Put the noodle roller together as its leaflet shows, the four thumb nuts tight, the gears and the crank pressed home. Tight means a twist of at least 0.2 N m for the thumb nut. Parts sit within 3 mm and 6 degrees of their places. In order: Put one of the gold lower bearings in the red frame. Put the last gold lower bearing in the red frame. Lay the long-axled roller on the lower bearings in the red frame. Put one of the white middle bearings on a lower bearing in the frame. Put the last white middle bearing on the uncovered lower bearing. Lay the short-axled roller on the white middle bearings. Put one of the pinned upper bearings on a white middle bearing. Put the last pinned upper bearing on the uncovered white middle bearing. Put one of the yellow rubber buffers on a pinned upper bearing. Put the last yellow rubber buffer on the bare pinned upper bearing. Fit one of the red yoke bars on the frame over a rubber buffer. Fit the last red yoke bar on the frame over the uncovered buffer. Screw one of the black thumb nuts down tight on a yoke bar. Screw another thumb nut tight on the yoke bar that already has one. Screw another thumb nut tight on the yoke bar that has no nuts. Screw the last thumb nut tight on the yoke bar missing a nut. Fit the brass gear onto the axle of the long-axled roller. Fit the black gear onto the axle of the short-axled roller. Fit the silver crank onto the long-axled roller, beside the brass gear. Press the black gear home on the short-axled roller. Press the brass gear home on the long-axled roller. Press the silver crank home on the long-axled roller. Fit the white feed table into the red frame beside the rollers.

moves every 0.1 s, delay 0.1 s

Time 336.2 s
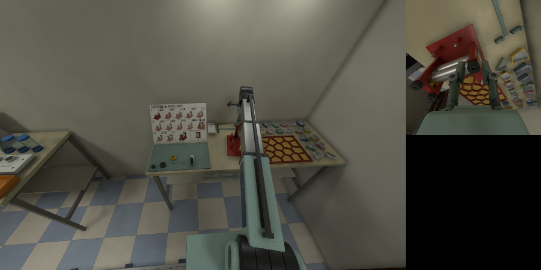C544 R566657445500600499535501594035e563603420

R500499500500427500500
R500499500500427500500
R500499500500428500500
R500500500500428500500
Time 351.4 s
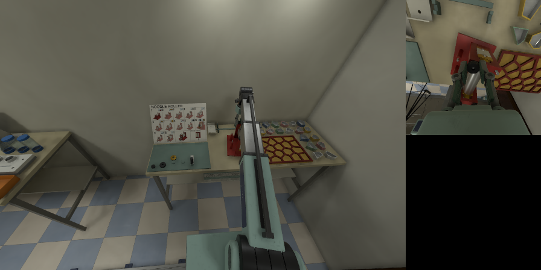C544 R567657445499600500598501521025e563604420

hold
hold
hold
hold
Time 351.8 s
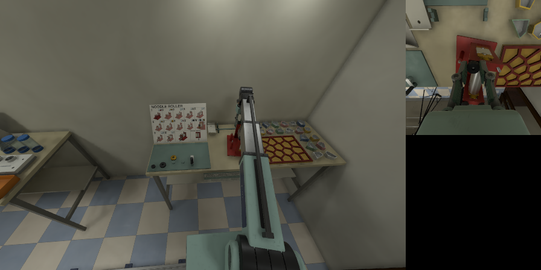C544 R567657445499600500599501511025e563604420

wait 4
R500501500500500500515
R500501500500500500510
hold
hold
R500499500500498500500
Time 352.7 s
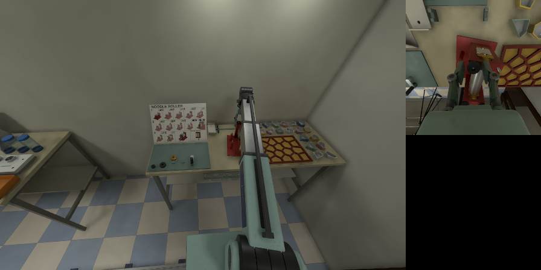C544 R567657444499600500599501510035e563604420

R500499500500490500500
R500499500500478500500
R500500500500460500500
R500500500500444500500
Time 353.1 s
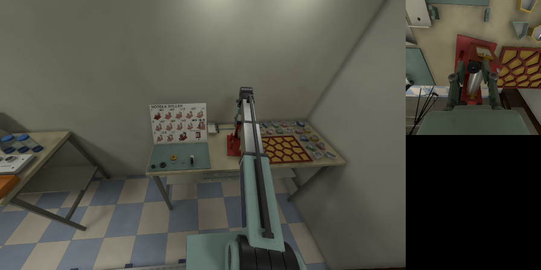C544 R567657445499600500598501519035e563604420

R500500500500434500500
R500500500500429500500
R500500500500427500500
R500500500500426500500
